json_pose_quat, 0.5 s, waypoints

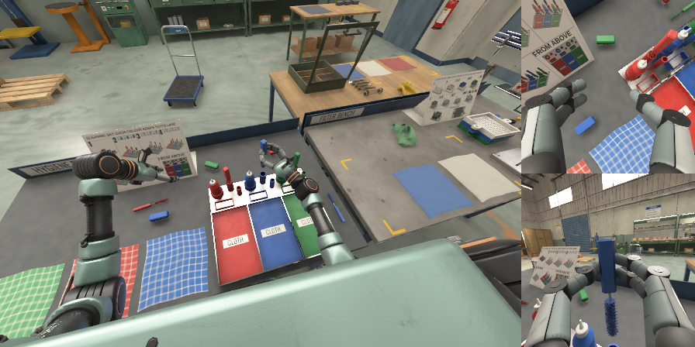R 616 -140 264, 85 49 18, 50 -87 -1, 17, tips 0 -18 145, 12 15 146, -12 16 146. L 575 254 249, 43 -30 -85, -58 -82 0, 61, tips 0 40 145, 12 -38 146, -12 -39 146. Base. Head -12 54. Camera 125 -15 791, 57 -12 -81, -21 -98 0
{"right": {"position": [0.616, -0.140, 0.264], "rotation": [0.201, -0.622, -0.162, -0.740], "gripper": 0.017, "thumb": [0.000, -0.018, 0.145], "index": [0.012, 0.015, 0.146], "middle": [-0.012, 0.016, 0.146]}, "left": {"position": [0.575, 0.254, 0.249], "rotation": [0.083, 0.916, -0.292, 0.263], "gripper": 0.061, "thumb": [0.000, 0.040, 0.145], "index": [0.012, -0.038, 0.146], "middle": [-0.012, -0.039, 0.146]}, "base": [0.000, 0.000, 0.000], "head": [-0.211, 0.942]}

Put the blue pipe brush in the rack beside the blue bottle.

{"right": {"position": [0.617, -0.139, 0.228], "rotation": [0.201, -0.627, -0.161, -0.735], "gripper": 0.002, "thumb": [0.000, -0.003, 0.139], "index": [0.012, 0.002, 0.141], "middle": [-0.012, 0.004, 0.142]}, "left": {"gripper": 0.062, "index": [0.012, -0.039, 0.146]}, "head": [-0.212, 0.942]}
